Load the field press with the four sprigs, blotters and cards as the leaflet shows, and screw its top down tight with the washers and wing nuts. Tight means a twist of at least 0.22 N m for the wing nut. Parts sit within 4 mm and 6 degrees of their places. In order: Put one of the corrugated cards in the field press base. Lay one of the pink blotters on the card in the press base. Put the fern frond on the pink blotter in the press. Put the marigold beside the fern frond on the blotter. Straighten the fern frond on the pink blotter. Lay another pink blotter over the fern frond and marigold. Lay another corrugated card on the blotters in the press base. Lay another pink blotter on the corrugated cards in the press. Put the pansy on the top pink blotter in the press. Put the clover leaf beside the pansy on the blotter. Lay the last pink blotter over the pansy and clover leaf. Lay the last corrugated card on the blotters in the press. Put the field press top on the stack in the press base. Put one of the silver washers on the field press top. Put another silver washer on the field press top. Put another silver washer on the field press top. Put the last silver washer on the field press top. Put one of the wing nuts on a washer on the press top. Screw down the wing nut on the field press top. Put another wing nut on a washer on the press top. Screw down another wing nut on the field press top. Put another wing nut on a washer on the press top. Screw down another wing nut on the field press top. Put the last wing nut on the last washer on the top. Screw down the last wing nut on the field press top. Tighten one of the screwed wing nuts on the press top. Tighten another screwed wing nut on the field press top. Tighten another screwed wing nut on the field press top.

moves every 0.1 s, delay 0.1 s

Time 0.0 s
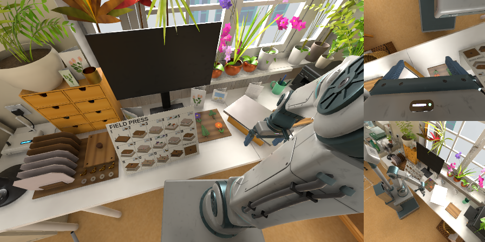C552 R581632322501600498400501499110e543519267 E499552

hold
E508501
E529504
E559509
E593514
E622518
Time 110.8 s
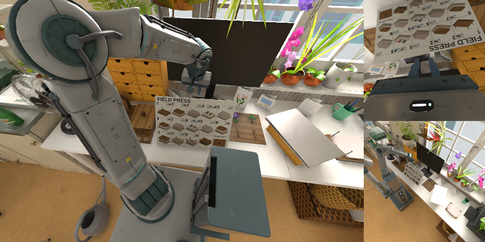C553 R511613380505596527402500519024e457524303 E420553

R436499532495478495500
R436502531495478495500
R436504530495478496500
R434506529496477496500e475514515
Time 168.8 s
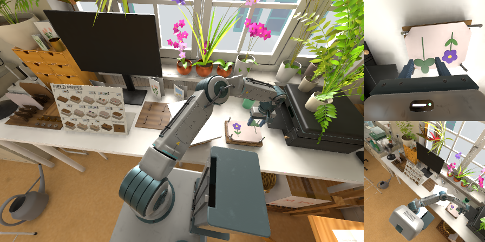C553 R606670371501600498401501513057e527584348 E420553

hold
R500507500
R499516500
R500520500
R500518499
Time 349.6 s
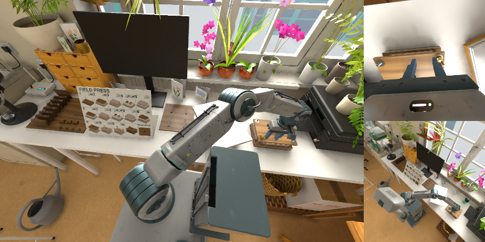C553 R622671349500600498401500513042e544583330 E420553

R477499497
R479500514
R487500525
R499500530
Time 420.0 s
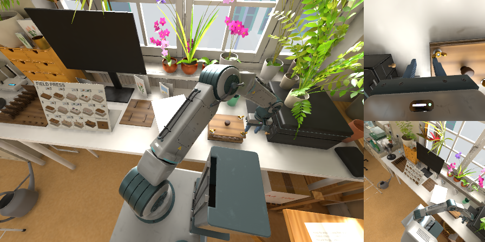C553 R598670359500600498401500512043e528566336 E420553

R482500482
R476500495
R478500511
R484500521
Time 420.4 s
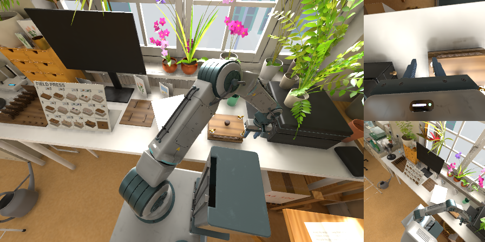C553 R593670352501600499401501513041e525560334 E420553

R497500527
R507501528
R516501518
R522500505
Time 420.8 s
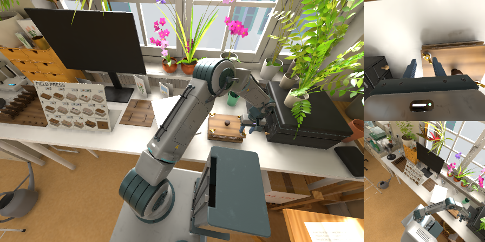C553 R590670361500600498401500512042e523563338 E420553

R522499490
R517499479
R506500471
R494500470
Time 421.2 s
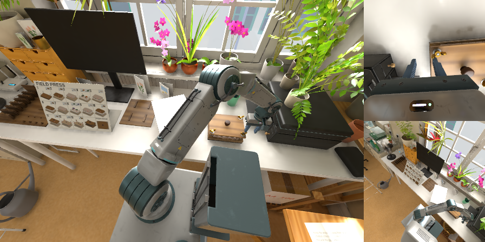C553 R598670359500600498401500512043e528566336 E420553

R484499478e490484496
R478499493
R479500509
R483500520
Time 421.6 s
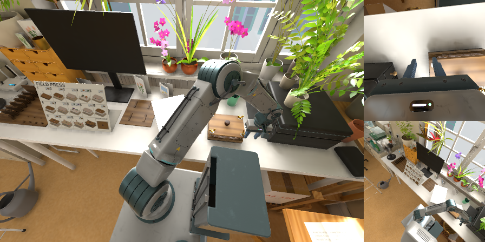C553 R593670352501600499401501512041e525560334 E420553

R493500527
R503500530
R515500523
R522500509
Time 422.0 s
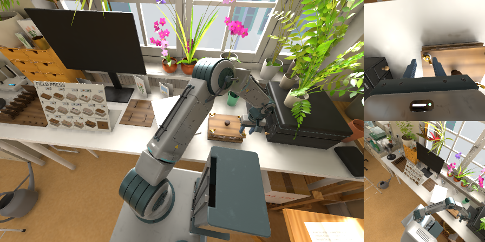C553 R590671361500600498401501512042e523563338 E420553

R523499492
R518499481
R507499473
R496499470
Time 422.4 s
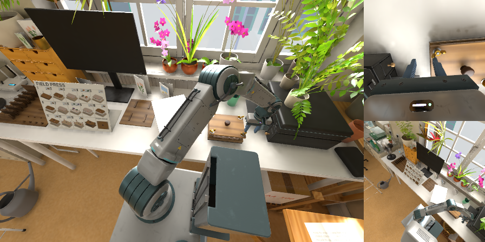C553 R598671360500600498401500512043e528567337 E420553

R485499477
R478500489
R477501505
R481501516
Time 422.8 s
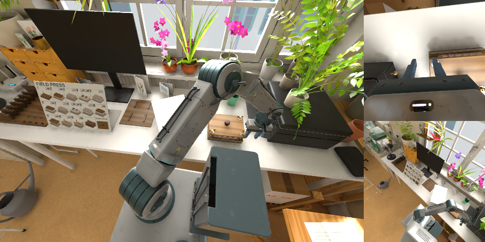C553 R594670352501600499401501513041e525560334 E420553

R492500526
R502500529
R513501524
R520501513
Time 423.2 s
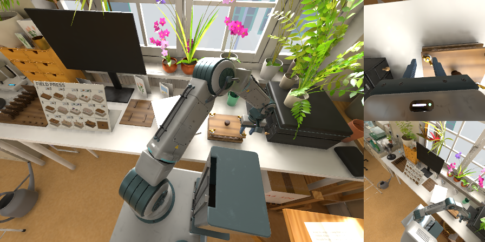C553 R590670360500600498401501512042e523562338 E420553

R522500497
R519499485
R511499486
R505499492
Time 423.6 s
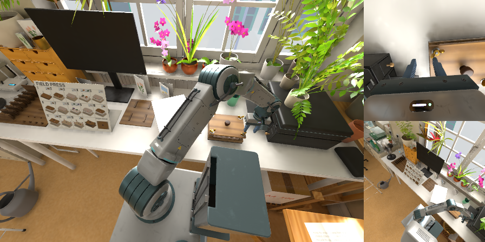C553 R597671361500600498401500512043e528567337 E420553

hold
hold
R498490499
R494481500
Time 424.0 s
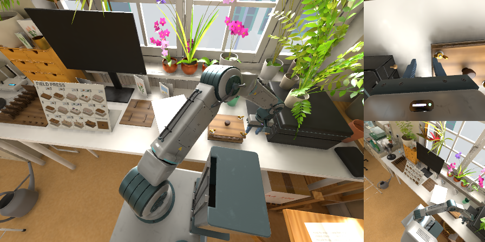C553 R599671359500600498401500512043e528566336 E420553

R485478499
R477483498
R474487498
R477489499
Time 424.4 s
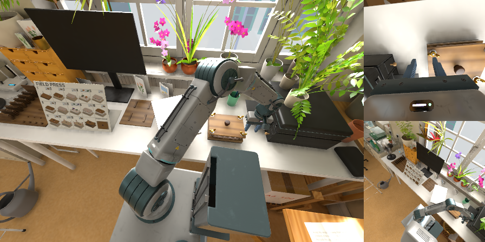C553 R593663358500600498401500512042e523559335 E420553

R486494500
R495498500
hold
hold
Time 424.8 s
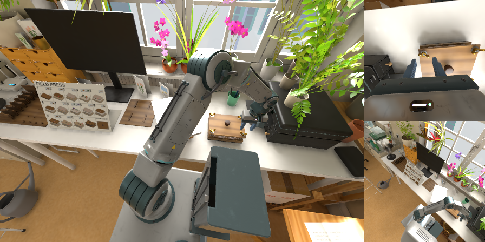C553 R587660358500600498401501512042e518554334 E420553

hold
R500502500500489500492e501502500
R501505500500477500500
R501508500500464500500
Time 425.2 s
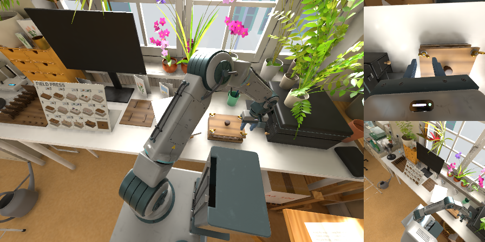C553 R587661358500600498400500502034e518554334 E420553

R501509500500456500500
R500510499500451500500
R500511499500453500500
R500514499500466500500
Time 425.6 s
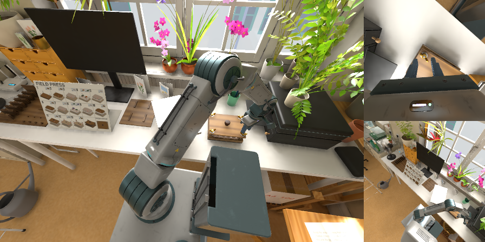C553 R588665358501600499418500443034e523555331 E420553

R500516500500481500500
R500512500501492500500
hold
hold
